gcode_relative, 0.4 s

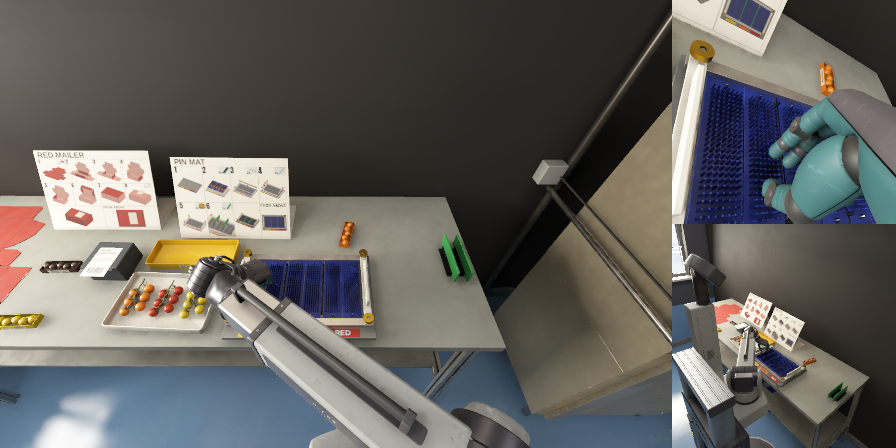R 476 414 112, -1 0 -100, 88 -48 -1, 19, tips 15 31 122, 24 65 123, 6 65 123, -9 31 78, -19 32 71. Base. Head 1 46. Camera 34 175 832, 70 2 -72, 3 -100 0

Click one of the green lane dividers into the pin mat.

G91 G1 X32.1 Y-33.5 Z0.3 A0.3 B-0.1 C16.0 S19.4
